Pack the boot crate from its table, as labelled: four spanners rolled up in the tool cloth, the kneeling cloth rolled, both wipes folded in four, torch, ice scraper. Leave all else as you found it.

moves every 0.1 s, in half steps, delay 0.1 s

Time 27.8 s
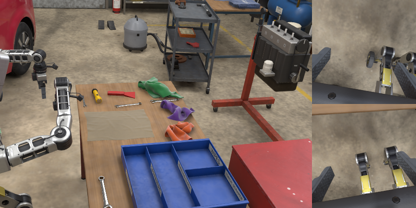C529 R402748629500600500539500408110e414724565 L359744697500600500539500408110e287699697

hold
R500496500 L500496500
R500488500e500488500 L500488500e500488500
R500478500e500478500 L500478500e500476500
R500468500e500466500 L500468500e500466500
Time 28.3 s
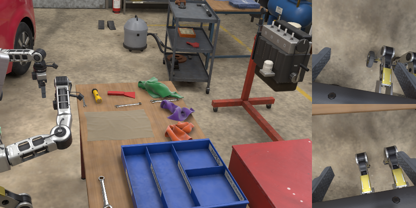C529 R402746629500600500539500408110e414723565 L359742697500600500539500408110e287698697

R500458500e500460500 L500458500e500460500
R500448500e499452502 L500448500e501454498
R500446500e499450502 L500448500e501452498
R500450500e499452502 L500450500e501454498
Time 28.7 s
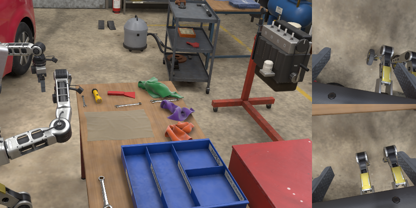C529 R402737629500600500539500408110e414715565 L359733697500600500539500408110e287689697

R500458500e500458500 L500458500e500458500
R500462500e500460500 L500462500e500460500
R500464500e500462500 L500462500e500460500
R500460500e500460500 L500460500e500460500
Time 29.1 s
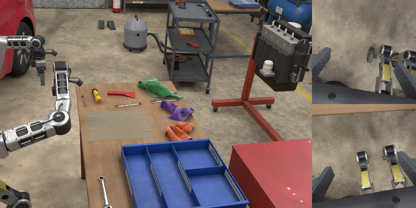C529 R402728629500600500539500408110e414705566 L359724697500600500539500408110e287680696

R500460500e500460500 L500460500e500460500
R500462500e500460500 L500462500e500460500
R500460500e500460500 L500460500e500460500
R500458500e500460500 L500458500e500460500
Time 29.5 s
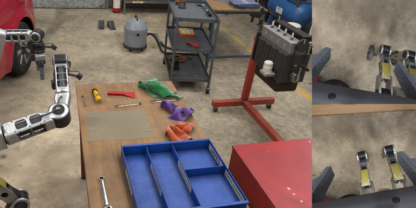C529 R402719629500600500539500408110e414697565 L359715697500600500539500408110e287671696

R500460500e500460500 L500462500e500460500
R500464500e500462500 L500464500e499462502
R500462500e500460500 L500460500e500460500
R500458500e500460500 L500458500e500460500
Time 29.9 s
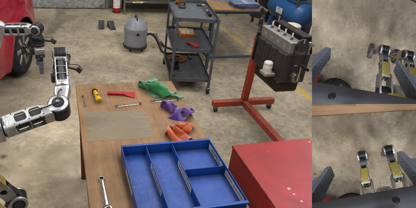C529 R402711629500600500539500408110e414688565 L359707697500600500539500408110e287663696

R500460500e500460500 L500460500e500460500
R500462500e500460500 L500462500e500460500
R500464500e501462498 L500464500e499462502
R500468500e501464498 L500468500e498464503
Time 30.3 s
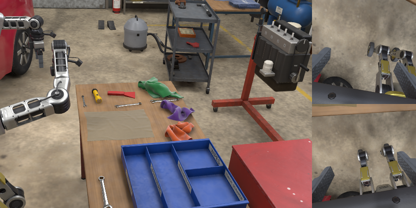C529 R402702629500600500539500408110e414680565 L359698697500600500539500408110e287654696

R500478500e501474498 L500480500e499472504
L500492500
hold
hold
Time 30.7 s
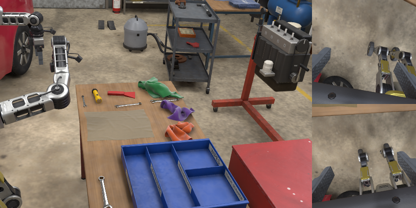C529 R402699629500600500539500408110e414674565 L359695697500600500539500408110e287648697

hold
hold
R518482476501500498500e510478470 L519484504500504497500
R536468452502500494500e515452442 L538468508502510494500
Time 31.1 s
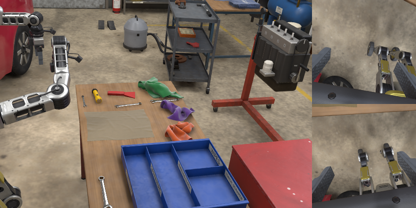C529 R402698629500600500539500408110e414674565 L359694697500600500539500408110e287649697

R545460439503500492500e515444422 L550462507503512492500
R542462439504500495500e510448423 L547464507502512494500
R543460442502500494500e503450425 L546466512502512494500
R545460442502500494500e496450428 L546466512502512491500
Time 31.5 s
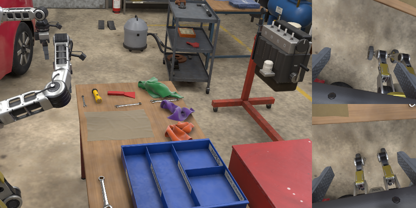C529 R411690616505600503539500408110e417664551 L369687698505600501531500405110e294643695

R547458440502500494500e492452427 L546466509502512491500
R545458439502500494500e486454428 L546466509503512492500
R544458440503500492500e481456434 L547466510502512494500
R545460442503500492500e478460439 L546466512502512494500
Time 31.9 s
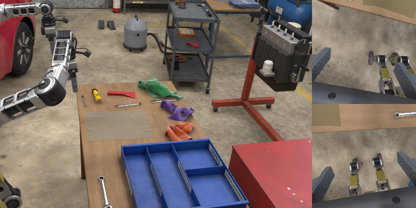C529 R421682603510599504539500408110e415654535 L379679700510599502522499403110e302639693

R544458443502500494500e475462442 L546466512503510492500
R544458443502500494500e473466448 L547468510502510491500
R545458442502500494500e480480453 L547466510502512491500e544498495
R548460441503500492500e482486457 L547466510503512492500e547506497
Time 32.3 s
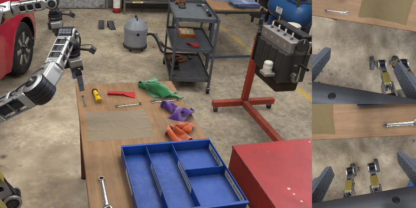C529 R430673591515599506540500408110e410646523 L389672702516599501514499401110e310636690

R547460440503500492500e481486459 L549466511503512492500
R541462444502500494500e483490465 L545468510502510494500
R524476463 L528478506501506496500
L510492503
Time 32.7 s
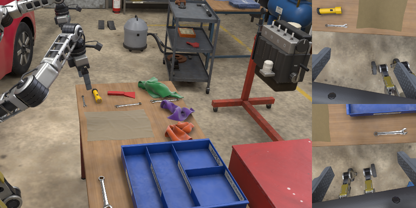C529 R439665578519598509540500408110e406643514 L398665704520598501506500400110e321637688

hold
hold
L500500500
hold
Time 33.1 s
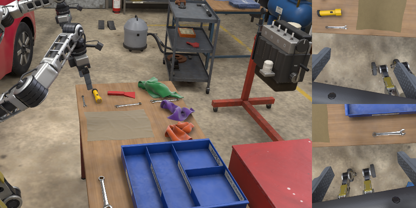C529 R439664578519598508540500408110e406643514 L399665705521598501506500400110e322637688

B500500502
B500500510
B500500521
L499500502 B500500532
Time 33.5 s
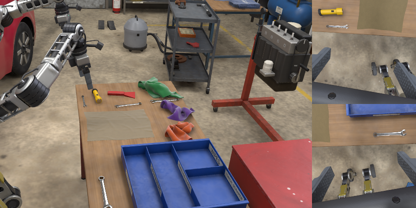C529 R439664580519598509541500409110e406643515 L397665706521598502508500400110e321637688

R500500503 B500500542
L497500500 B500500552
L497500500 B500500561
R499500502 B500500567
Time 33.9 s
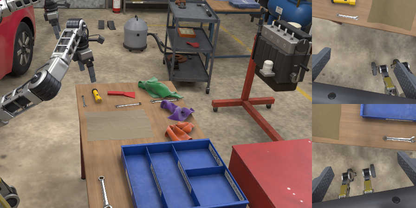C529 R438664597517598511553500415110e413643526 L379665716520598505521500402110e308637688

L499500502 B500500573
R499500502 B500500577
B500500580
L497500500 B500500581
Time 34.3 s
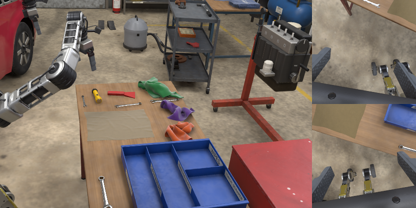C529 R431665624515598514570500429110e422643549 L347665727519598509542500409110e285637684

B500500580
B500500578
B500500574
B500500569
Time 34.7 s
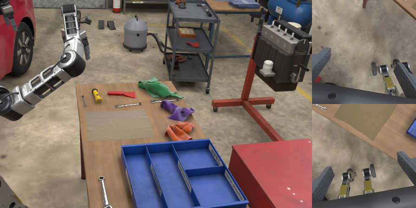C529 R417664650511598517585500447110e426643575 L311665730516598513562500422110e261637674

L503500500 B500500563
B500500555
R501500498 B500500546
B500500536
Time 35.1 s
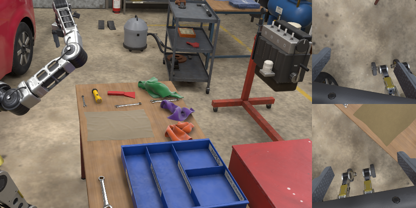C529 R403664667508598519593500463110e425643596 L285665727514598516575500434110e244637662

B500500525
R503500500 L503500500 B500500514
R504500498 L504500501 B502500504
B510500500
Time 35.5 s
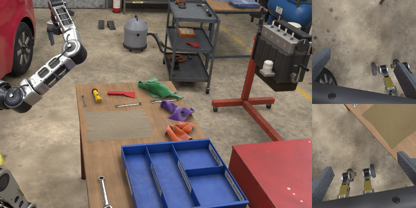C529 R397664673506598520595500470110e424643605 L275665725513598517579500439110e237637656

B521500499
B534500500
B544500500
B553500501
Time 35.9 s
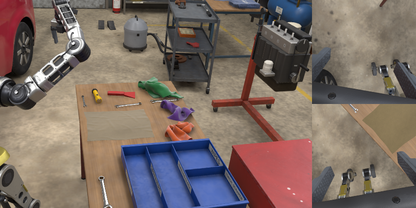C529 R401664682507598520595500469110e426643612 L279665735513598517579500439110e240637664

B560500501
B564500501
B566500500
B566500500
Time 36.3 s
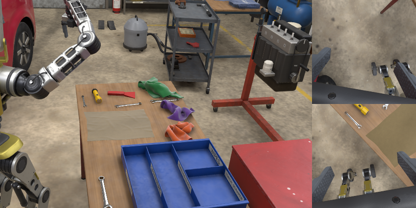C529 R409665707506598520595500470110e434643636 L287665760513598517579500439110e248637687

B564500500
B559500500
B552500500
B544500500
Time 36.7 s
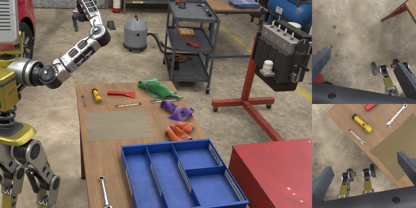C529 R417665733506598520595500470110e442643662 L295665785512598516579500439110e256637713

B534500501
B522500500
B510500500
B502500496
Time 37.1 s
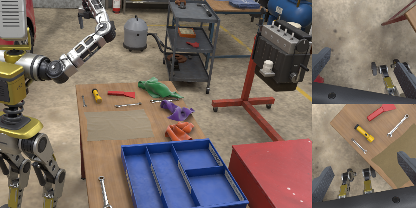C529 R421665745506598519595500470110e447643677 L299665798512598516579500439110e261637727

B499500489
B499500479
L503500502 B500500469
B501500460
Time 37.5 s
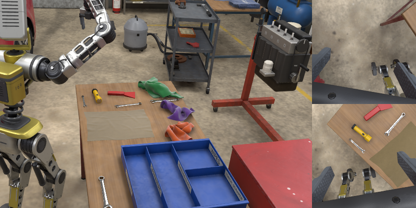C529 R425664741507598519594500466110e448643673 L305665798513598516577500436110e263637730

R501500498 B501500452
R501500498 B501500444
L503500500 B500500437
R501500498 B500500431
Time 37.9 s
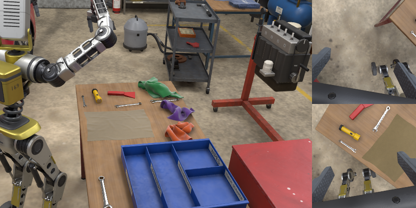C529 R437664727510598518588500452110e450643658 L328665802515598514566500425110e275637740

R501500498500502500500 L501500498500502500500 B500500426
B500500422
L500500500 B500500419
B500500418
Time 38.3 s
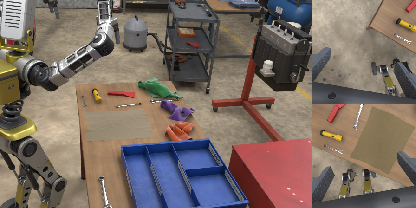C529 R452665703514598515574500433110e449643634 L362665801518598510547500412110e296637751

B500500418
B500500418
L500500500 B500500420
B500500423
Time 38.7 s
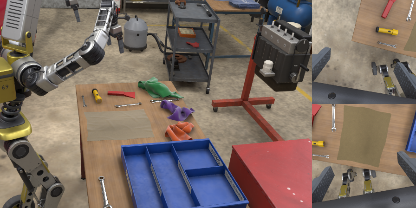C529 R461664674517598512556500417110e441643607 L397665790520598505524500403110e322637759

B500500427
B500500432
B500500439
L499500502 B500500446
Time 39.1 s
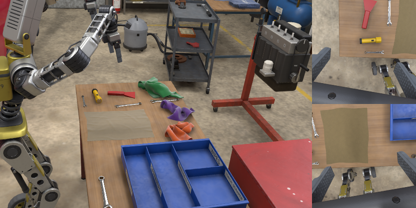C529 R463664647519598508537500407110e429643586 L425665775520598501503500400110e346637759

B500500454
B500500462
L499500502 B500500471
R500500503 B500500481
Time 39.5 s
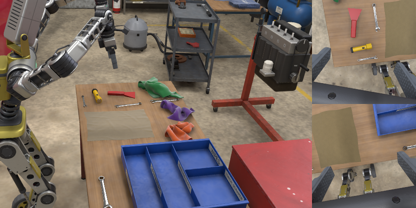C529 R461664631520598505525500403110e419643574 L441665762520598498490500400110e361637757

L498500503 B500500491
R500500503500498500500 L498500503500498500500
hold
hold
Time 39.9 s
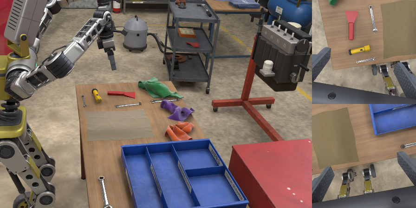C529 R461664628520598505523500403110e416643571 L443665760520598498489500401110e364637757

hold
R492518487500514500500 L500500500
R485538474500528500500
R479548467502534501500
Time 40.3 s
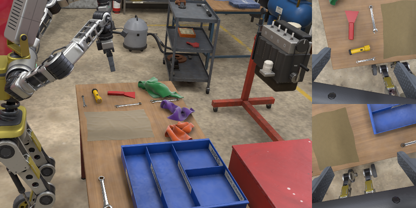C529 R460667627521598503516500401110e416644570 L443665760520598498489500401110e364637757

R479548467500534503500
R481550469499534502500
R480550470500534500500
R480548470502536501500
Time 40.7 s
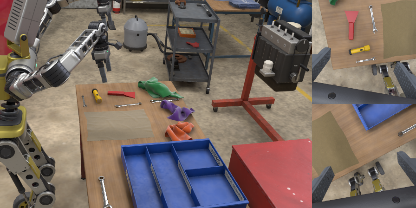C529 R455678620520598498491500400110e414648562 L443665760520598498488500401110e364637757

R478546469500534503500e485514469
R476546468500534503500
R476546468502534501500
R478546469500534500500
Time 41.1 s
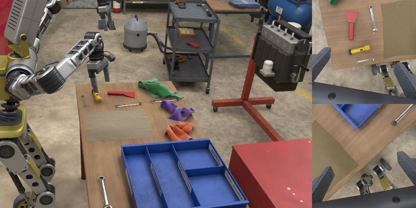C529 R450688613518598494466501406110e411652555 L443665760520598498488500401110e364636757

R480546470499534502500
R480546470500534503500
R478546469500534503500
R476548468499534502500
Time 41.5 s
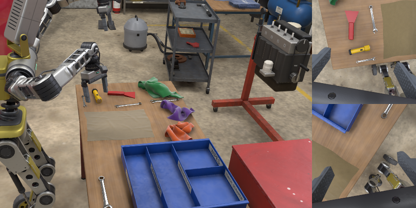C529 R446698607516598490443501418110e408657549 L443665760520598498488500401110e364637757

R478546466500534500500
R478546466502534501500
R478544469500532503500
R486528482499520502500e488510486
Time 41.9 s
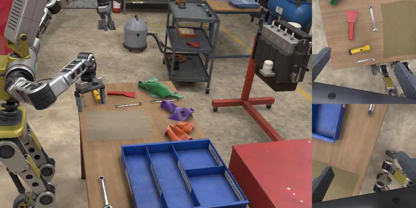C529 R441708600512598487424501435110e405663543 L443665760520598498488500401110e364637757

R495510494
hold
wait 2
L499500502
L494500508500498500500
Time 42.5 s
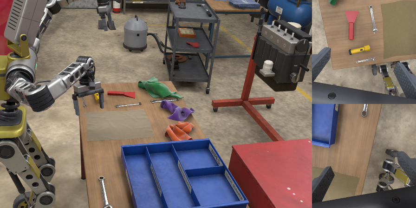C529 R439710598511598486421500439110e403665541 L443665760520598498489500401110e364637757

L488502516500494500500
L483504523502490501500
L478506531502488501500e477496508
L472508539502486501500e468496509
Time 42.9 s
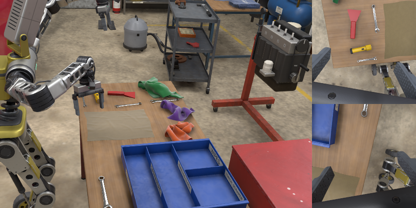C529 R439710598511598486421500439110e403665541 L441665763520598499492501400110e362637758

L464510543500482500500e463498513
L457514548500480500500e459502515
L451520553499478502500e455506517
L446526557499476502500e451508519
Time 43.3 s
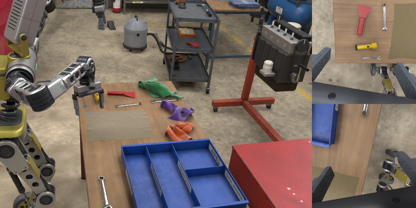C529 R439710598511598486421500439110e403665541 L434667772520598502505501400110e355636761

L441534556496474502500e447512521
L437542553493474502500e445516521
L432552549492474504500e442520522
L431562544489472505500e442526522
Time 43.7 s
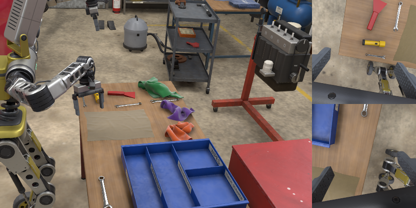C529 R440710598511598486421500439110e403665541 L421675784518598503523498403110e344639765

L431574534486474505500e442532522
L433586523484476505500e443540523
L438594509481478506500e448548524
L445600494478480506500e451554523
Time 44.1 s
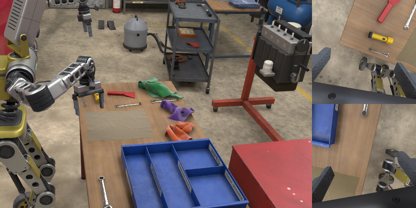C529 R439710598511598486421500439110e403665541 L407690792515599496542490410110e331646770

L451604479475486507500e459556522
L460600470476496505500e461560519
L466588468483506503500e468560516
L475576469488518499500e471558513
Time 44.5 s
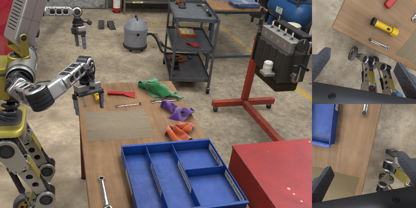C529 R439710599511598486421500439110e403665541 L396712789512597481551477417110e322658775

L484566468491528496500e481558513
L492560464494534495500e489556512
L501556458495538494500e495556511
L508552452496540492500e506556512
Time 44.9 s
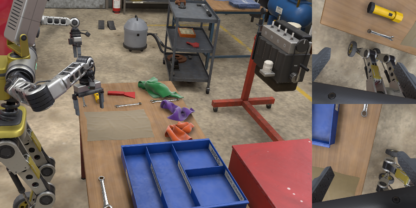C529 R439710599511598486421500439110e403665541 L392727782510595472535470411110e317671778

L515548446497542490500e512550511
L520544443500546490500e519544511
L524536441500548490500e526538512
L525530439500548490500e535534510
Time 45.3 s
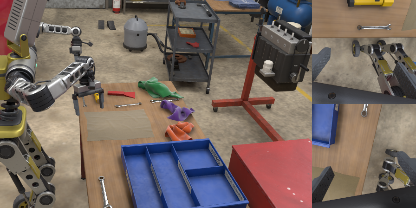C529 R439710598511598486421500439110e403665541 L395737771507594467503467406110e320681780

L525524439503548490500e536530509
L525520442505548489500e538526508
L525514446508548489500e541522508
Re499498502 L522510449510548490500e541506505
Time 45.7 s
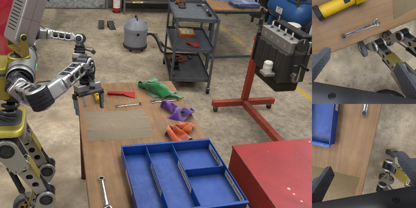C529 R440710599511598486421500439110e403664541 L400743758502595467467470410110e327688782

L520506453510548490500e542496506
L519502454513550489500e545490506
L517500460514548491500e544488505
R500500500 L512500469513542492500e539492501
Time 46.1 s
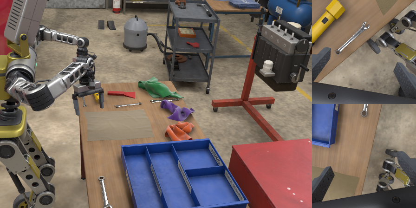C529 R439710599511598486421500439110e403664541 L405744747499597475436480426110e336688783

Re498500499 L512498474513538492500e533486499
L508498479512534494500e530482497
L507496483514532495500e527482497
L504496488514530495500e522482497
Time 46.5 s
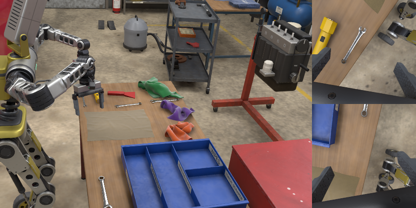C529 R439710599511598486421500439110e403664541 L407744742498599485417490446110e343686783

L504496491512526497500e518484499
L505494494510522497500e517484497
L504496495510518497500e515480496
L501498498508516499500
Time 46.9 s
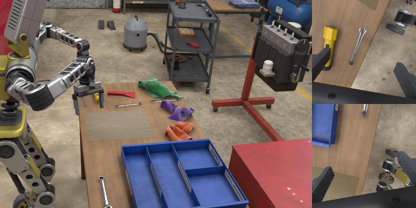C529 R440710599511598486421500439110e403664541 L408743739499600494407497463110e348682782

L501496498507512498500
L500498500506508499500
L500498500503506500500
hold
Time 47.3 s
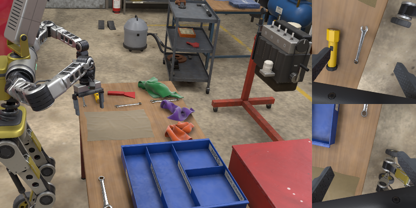C529 R439710599511598486421500439110e403664541 L408743739500600499404500472110e350680782

hold
hold
R511524475503506500493 L499516504502500501491
R521550451506512502485 L497530510502500501481e496502502
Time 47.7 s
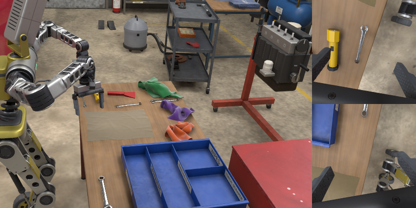C529 R440710598511598486421500439110e403664541 L408743739500600500404500473110e350680782

R526562437506514505500 L497534510500500500500e494502501
R527560440505514504492 L498532509500500500491
R525558442504512501500 L496534509500500500500
R527558443504512501493 L497534510500500500491
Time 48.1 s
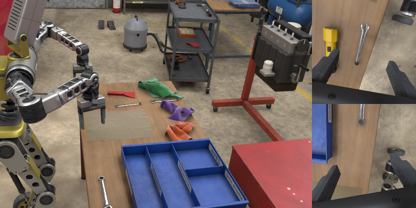C529 R445723586507599489415500448087e398674535 L407750741500600500404500473082e350681782

R525560442505514504500 L496532512
R528560441505514504492 L495532514500500500491
R528558441504514501500 L496534512
R525556442504514501493 L499534512501500498490
